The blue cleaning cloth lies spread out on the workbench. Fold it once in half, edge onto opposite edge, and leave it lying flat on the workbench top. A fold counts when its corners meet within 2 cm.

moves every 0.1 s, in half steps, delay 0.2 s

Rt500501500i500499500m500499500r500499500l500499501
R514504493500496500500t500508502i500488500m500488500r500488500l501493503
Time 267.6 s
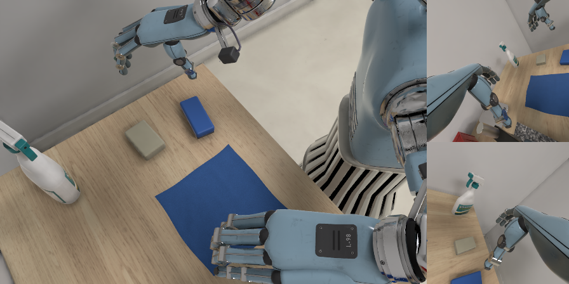C561 R474634362500600500401500516108t516523626i525655627m507655627r489656622l472656603e524599430 L522624275500600500599500484108t516477626i525345627m507345627r489344622l472344603e592639242

R536510483500488500500t500510502l500491503
R557518472500480500500t500511500i500488500m500488500r500488500l500488501
R572524463500474500500t500511499i500488500m500488500r500488500l500489500
R578530456500470500500t500511499i500488500m500488500r500488500l500489499
R578536454501470498500i500488500m500488500r500488500l500489500
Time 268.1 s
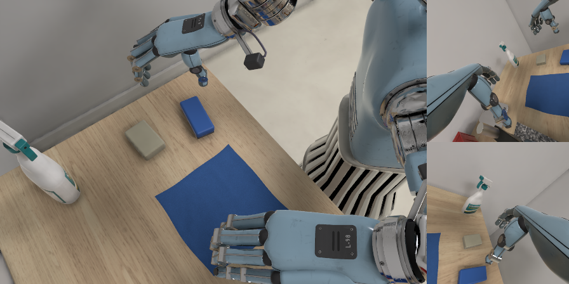C561 R485637356499600500400499502088t516535629i525639627m506640627r489640622l473641607e524600431 L522624275500600500599500484108t516477626i525345627m507345627r489344622l472344603e592639242

R574542455501470498500t500507499i500488500m500488500r500488500l500489500
R572548455499470498500t500509500i500488500m500488500r500488500l500488500
R569554456499470498500t500512500i500488500m500488500r500488500l500489500 L501498502
R567558458500468500500t500512500i500495500m500495500r500495500l500496500
R560564462500468500500t500512499i500496500m500496500r500496500l500497500e489542480
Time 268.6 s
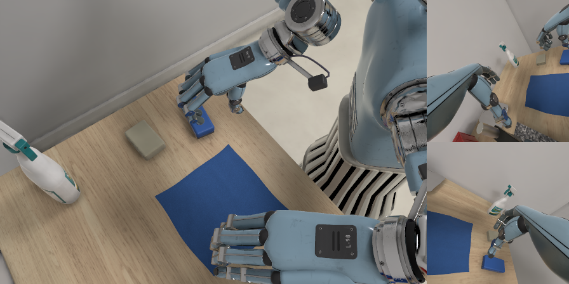C561 R508651342499600500405499470050t516552628i525618627m506618627r489619622l473621606e522605427 L522624275500600500599500484108t516477626i525345627m507345627r489344622l472344603e592639242

R553568462501468498500t500502500i500497500e488550482
R548576467501468498500t500508500i499492499m500495499
R541582471499470498500t500503500i500498500m500499500
R531576477498474499500t500510499i500496500m500498500
R521566485498482499500t500500499i501504501m500501501
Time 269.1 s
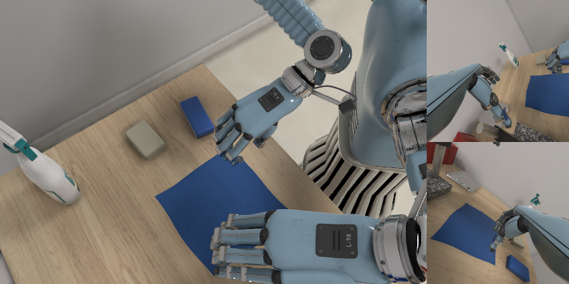C561 R520670333500600500416500445035t516562628i524612627m506614627r489617622l473620606e519618423 L522624275500600500599500484108t516477626i525345627m507345627r489344622l472344603e592639242

R513550491500490500500m500501500
R505536495
R501522498
R500508500
hold
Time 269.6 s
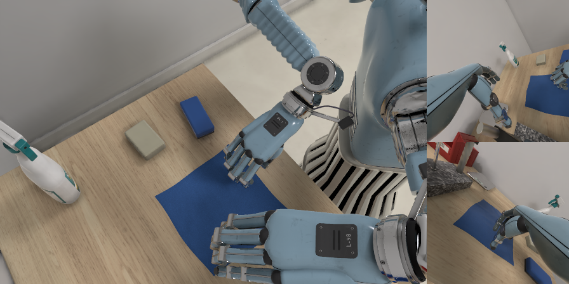C561 R523683330499600500422500438036t516564627i525616628m506616627r489617622l473620606e518627421 L522624275500600500599500484108t516477626i525345627m507345627r489344622l472344603e592639242

hold
R499504502
R499522502
R499540502
R499536502
R502524501
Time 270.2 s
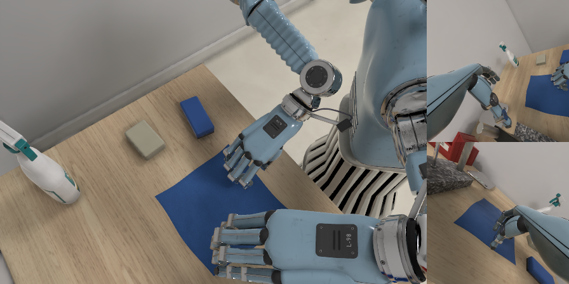C561 R523686330500600500422500438036t516564627i525616628m506616627r489617622l473620606e518631421 L522624275500600500599500484108t516477626i525345627m507345627r489344622l472344603e592639242

R502510501
hold
L500500500
hold
Rt500505499i500495500m500495500r500495500l500495500
hold
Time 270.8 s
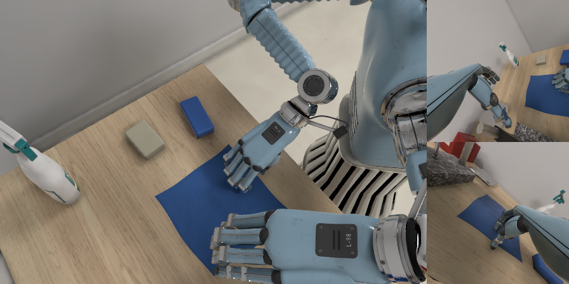C561 R523691331499600500422499438036t516564627i525616627m506616627r489617622l473620606e519633421 L522624275500600500599500484108t516477626i525345627m507345627r489344622l472344603e592639242

Rt500505501i500495500m500495500r500495500l500495500
Rt500504500i500495500m500495500r500495500l500495500
Rt500504500i500495500m500495500r500495500l500495500
Rt500504499i500495500m500495500r500495500l500495500
Ri500495500m500495500r500495500l500495500
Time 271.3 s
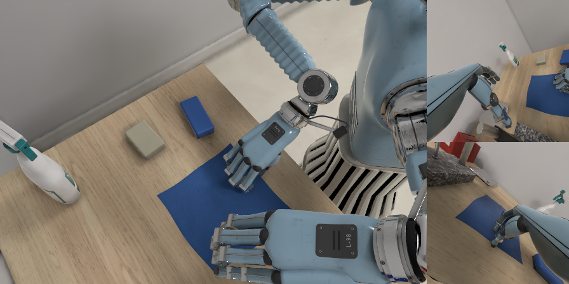C561 R523691330499600500422499438021t516571627i525609627m506608627r489609622l472612606e519633421 L522624275500600500599500484108t516477626i525345627m507345627r489344622l472344603e592639242

Ri500495500m500495500r500495500l500495500
Ri500495500m500495500r500495500l500495500
Ri500495500m500495500r500495500l500495500
Rt500505499i500495500m500495500r500495500l500495500
Rt500505500i500495500m500495500r500495500l500495500
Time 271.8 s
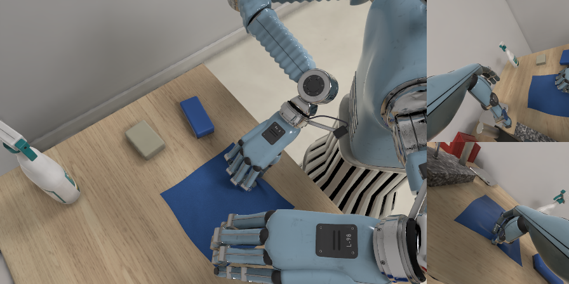C561 R524691331500600500422500438010t517574626i525601627m506600627r489601623l472604606e519633421 L522624275500600500599500484108t516477626i525345627m507345627r489344622l472344603e592639242

Ri499495500m500495500r500495500l500495500
Rt500501500i499495500m500495500r500495500l500495500
Rt500497500i500495500m500495500r500495500l500495500
Rt500505498m500495500r500495500l500495500
Ri500496500
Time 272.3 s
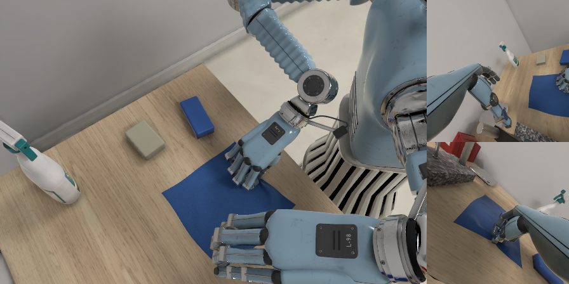C561 R523691331500600500422500438000t516578627i525594627m506593627r489593622l472596606e519633421 L522624275500600500599500484108t516477626i525345627m507345627r489344622l472344603e592639242

Rt500498500i500497500
Rt500493502i499499500m500499499
Rt500496501i499498499m500499499
R497496497t500500501i499498499m500499499
R487484493t500501500
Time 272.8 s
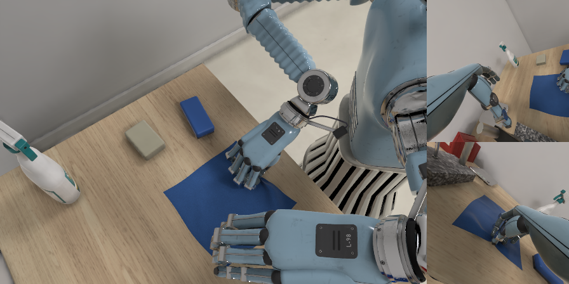C561 R523691331500600500422500438000t516574627i525591627m507590627r489590622l472593606e519633421 L522624275500600500599500484108t516477626i525345627m507345627r489344622l472344603e592639242

R479470486
R472456480t500505497i500496500m500498500
R468450473498500499500
R463450469t500508498
R467462475
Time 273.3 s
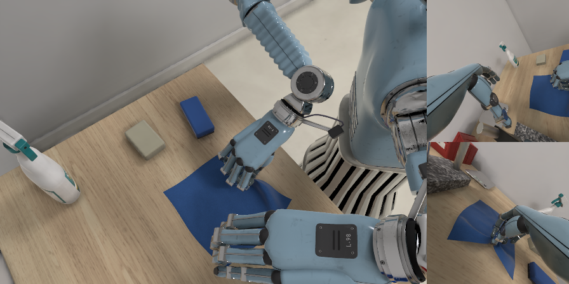C561 R517682326500600500422500438000t516576626i525588627m507589627r489590622l472593606e518626420 L522624275500600500599500484108t516477626i525345627m507345627r489344622l472344603e592639242

R483482487
Ri499498499
Rt500507498
hold
hold
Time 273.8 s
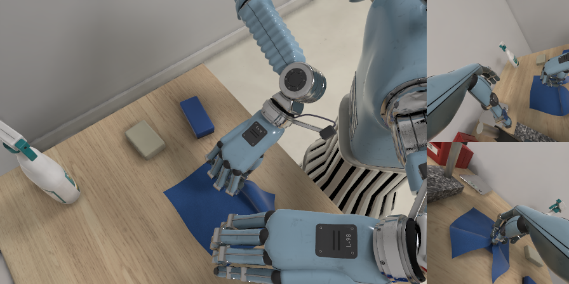C561 R513677322500600500422500438000t516577627i525589627m507590627r489590622l472593606e518622418 L522624275500600500599500484108t516477626i525345627m507345627r489344622l472344603e592639242

hold
R479496484500498500500
R457494466
R451506460500498500500
R454520461500496500500
R459530466e498530475
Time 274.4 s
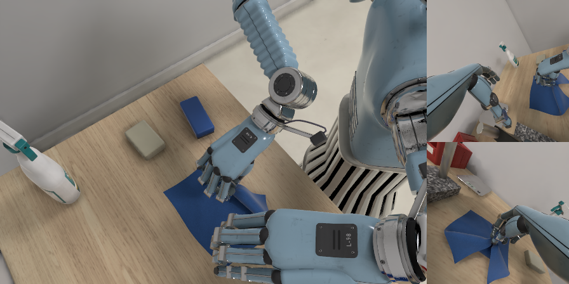C561 R505677316500600500422500437000t516577627i525589627m507590627r489590622l472593606e518622415 L522624275500600500599500484108t516477626i525345627m507345627r489344622l472344603e592639242

R464536472498498501500
R471536478
R478530482499498502500
R485524486
R486518490
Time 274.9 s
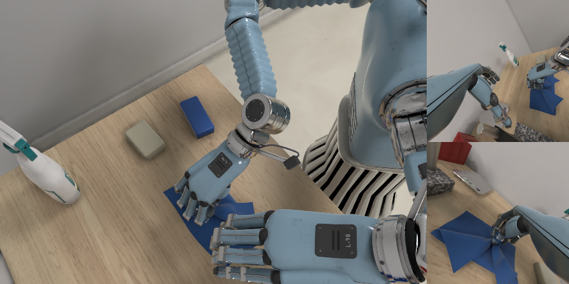C561 R496686309500600500424501435000t516577627i525589627m507590627r489590622l472593606e518629409 L522623275500600500599500484108t516477626i525345627m507345627r489344622l472344603e592639242

R493508494
hold
hold
R499500502
hold
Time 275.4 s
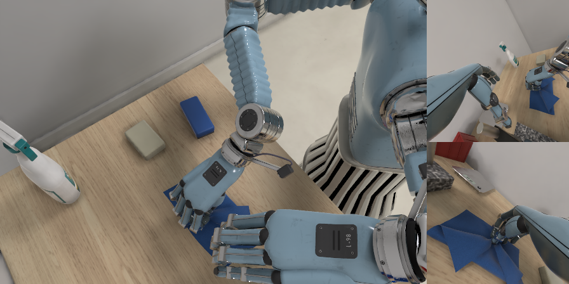C561 R494689307500600500424500435000t516577627i525589627m507590627r489590622l472593606e518630408 L522624275500600500599500484108t516477626i525345627m507345627r489344622l472344603e592639242

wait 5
R500496500t500506498
R502490501t500496501i501508503m500509503r500511504l499509506
R505478503t500473504i504531506m501534505r500528506l495534510
R512472509t500455502i504555503m500553502r500555502l497555501
R531476523t500453499i499554498m499550497r500545499l501548492
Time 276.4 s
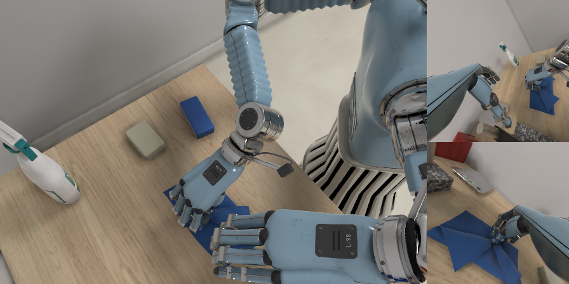C561 R494686307500600500424500435012t516572628i527599631m507601631r489601627l470605614e518629408 L522624275500600500599500484108t516477626i525345627m507345627r489344622l472344603e592639242

R552484539501500496500i496535494m499533495l502525489
R569492551503500495500t500484497i496515495m499516496r500517495l505508494
R578500556505500495500l502505496
R573506552505500495500l502503497
R559514543t500498499i500501500l500502499
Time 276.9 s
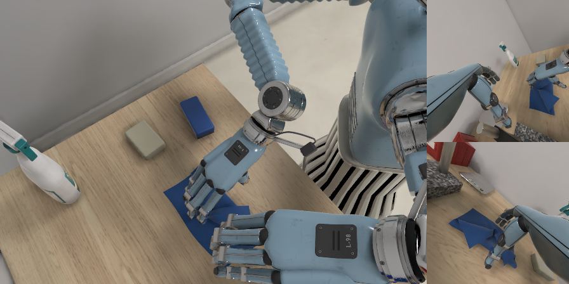C561 R509683318502600501424502435108t516524627i525654628m506655627r489654624l472654604e518626416 L522624275500600500599500484108t516477626i525345627m507345627r489344622l472344603e592639242

R532522521503500497500t500499499
R502526499
R475518479l500501499
R459508466
R452500461t500499500l501500501
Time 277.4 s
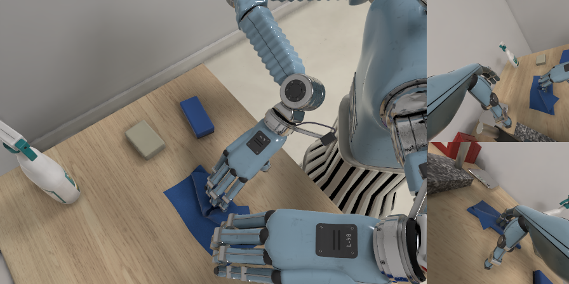C561 R515688322504600503424505435108t516524626i525655627m506655627r489656623l472656603e518628417 L522624275500600500599500484108t516477626i525345627m507345627r489344622l472344603e592639242

R451498458
R449498458l500500501
R451498460
R466486472
R489472489
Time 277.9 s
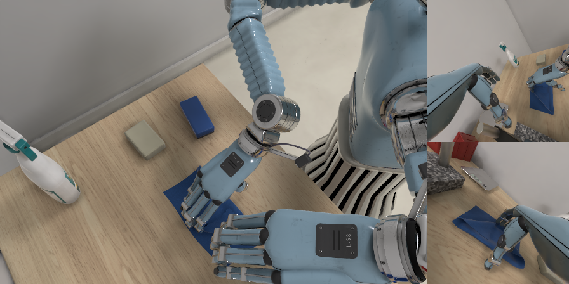C561 R501688310505600504424506435108t516523626i525655627m506655627r489656623l472655604e518628408 L522624275500600500599500484108t516477626i525345627m507345627r489344622l472344603e592639242

R510464501l500501500
R527462509499498502500
R550466515500494500500
R573474521500492500500e500490516
R583488524500492500500
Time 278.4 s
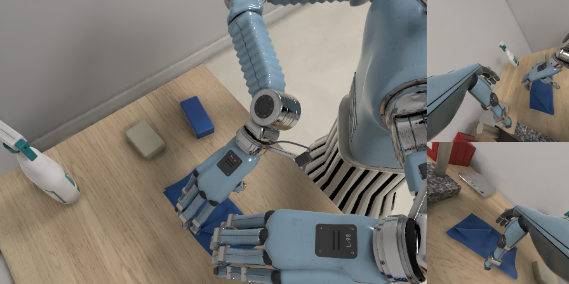C561 R506679310504600503425505434108t516523626i525655627m506655627r489656623l472656603e518622409 L522624275500600500599500484108t516477626i525345627m507345627r489344622l472344603e592639242

R581504523501490498500
R566518517
R546524512502496499500
R523516506
R508506502
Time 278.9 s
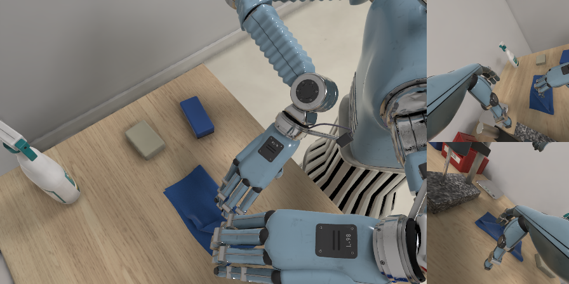C561 R524680316503600503430505429108t516523626i525655627m506655627r489656623l472656603e518623411 L522624275500600500599500484108t516477626i525345627m507345627r489344622l472344603e592639242

hold
R499500502
R499498504500498500500
R489496520500492500500
R478496536500486500500
R477510539498486499500
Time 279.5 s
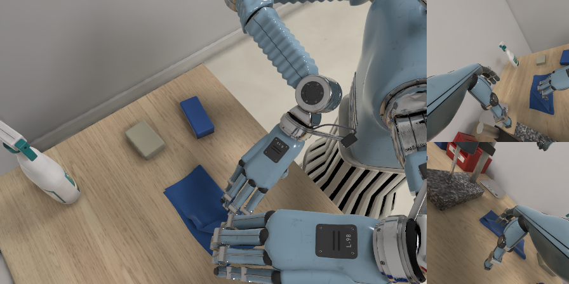C561 R525681317503600504431505428108t516523626i525655627m506655627r489656623l472656603e518623414 L522624275500600500599500484108t516477626i525345627m507345627r489344622l472344603e592639242

R481526532498488499500
R488532513
R493528494
R494518467
R490508446
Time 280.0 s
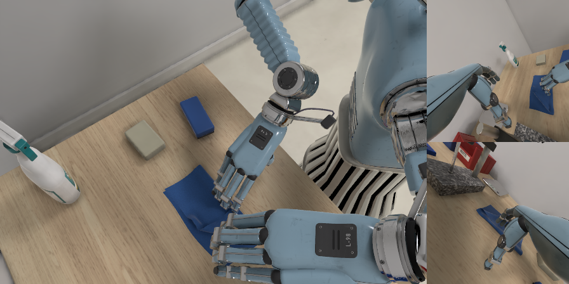C561 R519687323503600504438505421108t516523626i525655627m506655627r489656623l472656603e518627424 L522624275500600500599500484108t516477626i525345627m507345627r489344622l472344603e592639242

R484502426
R482498412
R482498404
R483496407
R488484437
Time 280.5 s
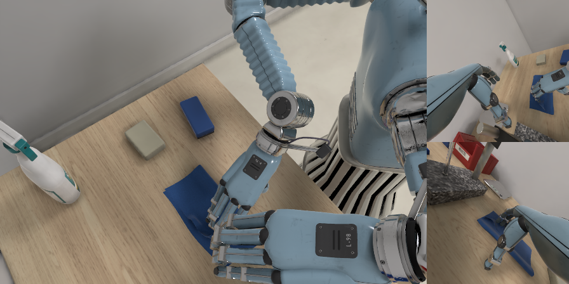C561 R516688305504600504438506421108t516523626i525655627m506655627r489656623l472656603e519628403 L522624275500600500599500484108t516477626i525345627m507345627r489344622l472344603e592639242

R496472474
R505464505
R510462525
R519466546
R528474567
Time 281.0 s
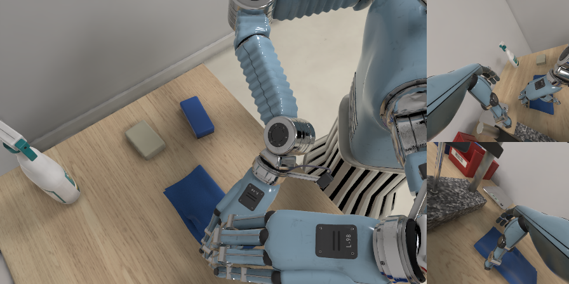C561 R514682295503600504438505422108t516523626i525655627m506655627r489656623l472656603e520624398 L522624275500600500599500484108t516477626i525345627m507345627r489344622l472344603e592639242

R533486577e493496566
R533502577
R525518560
R518524542
R511516521
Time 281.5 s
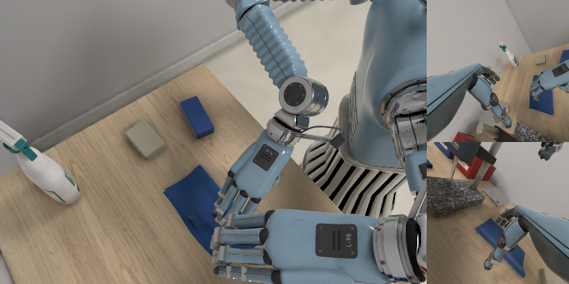C561 R522678313502600503438504422108t516523626i525655627m506655627r489656623l472656603e518623415 L522624275500600500599500484108t516477626i525345627m507345627r489344622l472344603e592639242

hold
hold
hold
R489484511
R474468526500504500500
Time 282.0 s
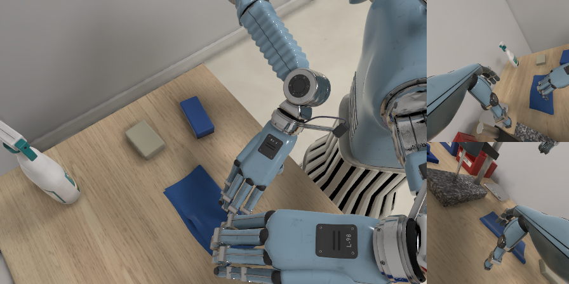C561 R523681317503600504438505421108t516523626i525655627m506655627r489656623l472656603e518624416 L522624275500600500599500484108t516477626i525345627m507345627r489344622l472344603e592639242

R457464545500512500500
R443468557500516500500
R437476566500518500500
R434484569502520501500
R432488569502520501500
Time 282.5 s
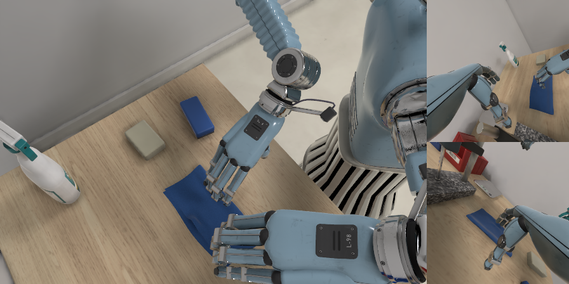C561 R513673328503600503431504427108t516523626i525655627m506655627r489656623l472656603e520618430 L522624275500600500599500484108t516477626i525345627m507345627r489344622l472344603e592639242

R435492566500518500500
R446496554500514500500
R460498541500510500500
R478500521500506500500
R494500507
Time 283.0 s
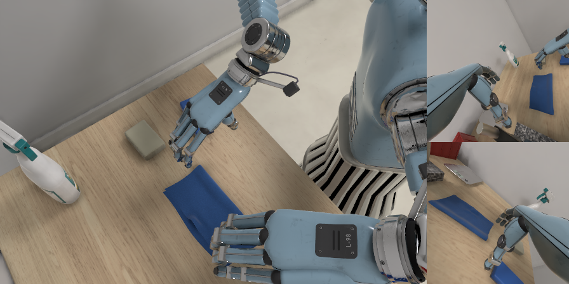C561 R496671345504600503421505439108t516523626i525655627m506655627r489656623l472656603e524617444 L522624275500600500599500484108t516477626i525345627m507345627r489344622l472344603e592639242

hold
hold
hold
hold
hold
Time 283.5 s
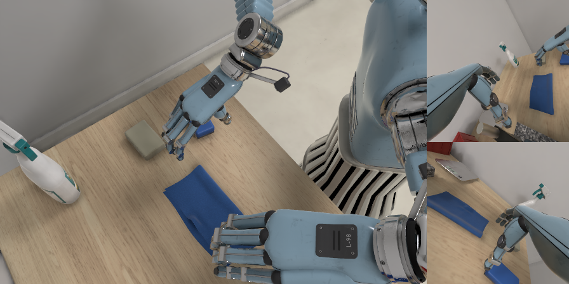C561 R494671346504600503420505441108t516523626i525655627m506655627r489656623l472656603e524617444 L522624275500600500599500484108t516477626i525345627m507345627r489344622l472344603e592639242

hold
hold
hold
hold
hold
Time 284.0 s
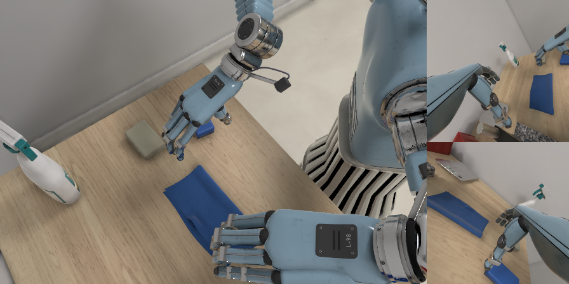C561 R494671346504600503420505441108t516523626i525655627m506655627r489656623l472656603e524617444 L522624275500600500599500484108t516477626i525345627m507345627r489344622l472344603e592639242

done
